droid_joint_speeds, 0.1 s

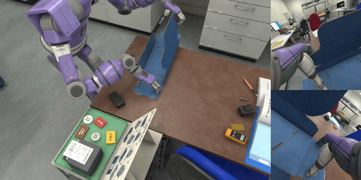R joints 48 27 -52 114 3 -78 51, 456 -53 755, 3 1 -100, 99 12 3, 96, tips 15 -13 122, 21 105 124, 4 107 125, -13 107 121. L joints 27 35 23 127 50 -87 18, 445 317 919, 9 -27 -96, -99 -9 -7, 93, tips 16 26 117, 23 -81 105, 5 -84 111, -14 -79 106. Torso joints 410. Base. Camera 768 -765 1771, -29 52 -80, 90 44 -4

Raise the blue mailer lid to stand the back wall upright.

[0.00, 0.00, 0.00, 0.00, 0.00, 0.00, 0.00, 0.07, 0.000, 0.000, 0.000, 0.000, 0.000, 0.000, 0.000, 0.000, 0.000, 0.000, 0.000, 0.000, -0.40, -0.22, 0.37, 0.21, 0.19, -0.02, -0.06, 0.03, 0.000, 0.000, 0.000, 0.000, 0.000, 0.000, 0.000, 0.000, 0.000, 0.000, 0.000, 0.000, 0.000, 0.000, 0.000, 0.00]
